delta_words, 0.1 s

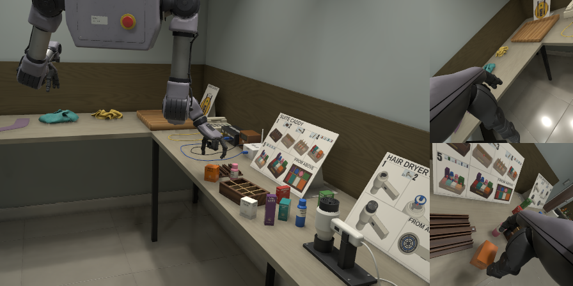R 21 545 1735, 0 100 0, 92 0 -38, 75, tips 15 2 125, 25 92 125, 5 92 125, -11 40 66, -27 38 60. L -770 341 2015, 0 100 0, 4 0 -100, 96, tips 15 12 123, 26 -105 124, 5 -106 125, -16 -106 122, -40 -102 103. Base. Camera 668, 1 28 96, 100 -5 0

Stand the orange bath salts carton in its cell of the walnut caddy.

R down 6 tipaway 0 close 1t500502500i500498500m500499500r500501500l500500500 L right 0 B500500500
